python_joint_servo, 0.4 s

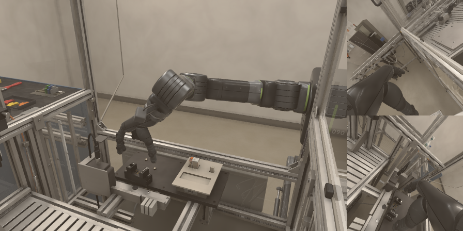R joints 113 65 -88 79 55 -115 95, 488 -569 89, 0 0 -100, -9 -100 0, 91, tips 15 -6 124, 23 99 125, 6 100 125, -10 40 66, -22 39 59. L joints 112 9 -58 88 64 -115 66, 496 -5 226, 0 0 -100, -100 0 0, 96, tips 15 12 123, 21 -106 124, 4 -106 125, -13 -107 122, -28 -104 102. Torso joints 205. Camera 1001 -235 481, -83 -36 -42, -40 92 -1
right.servo_j([1.979, 1.140, -1.542, 1.375, 0.955, -2.012, 1.658])
right.gripper.move(0.091)
right.move_thumb(0.015, -0.006, 0.124)
right.move_index(0.023, 0.099, 0.125)
right.move_middle(0.006, 0.100, 0.125)
right.move_ring(-0.010, 0.040, 0.066)
right.move_little(-0.022, 0.039, 0.059)
left.servo_j([1.962, 0.160, -1.007, 1.527, 1.123, -2.013, 1.154])
left.gripper.move(0.096)
left.move_thumb(0.015, 0.012, 0.123)
left.move_index(0.021, -0.106, 0.124)
left.move_middle(0.004, -0.106, 0.125)
left.move_ring(-0.013, -0.107, 0.122)
left.move_little(-0.028, -0.104, 0.102)
torso.move(0.205)

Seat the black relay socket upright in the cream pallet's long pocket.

right.servo_j([1.942, 1.135, -1.541, 1.366, 0.953, -2.011, 1.723])
right.move_middle(0.006, 0.101, 0.125)
right.move_ring(-0.010, 0.041, 0.066)
right.move_little(-0.021, 0.039, 0.059)
